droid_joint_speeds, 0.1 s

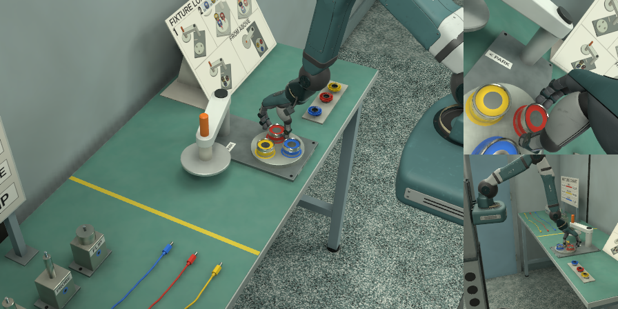R joints 14 53 117 -23 0, 541 -103 901, -7 1 -100, 97 -24 -7, 55, tips 15 12 124, 22 81 125, 4 82 125. Torso joints 803. Base. Camera -50 1098 1989, 39 -64 -66, -86 -52 -1

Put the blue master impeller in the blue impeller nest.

[0.09, -0.36, 0.17, 0.20, -0.01, 0.43, 0.000, 0.000, 0.000, 0.000, 0.000, 0.000, 0.000, 0.000, 0.000, 0.000, 0.000, 0.000, 0.00]
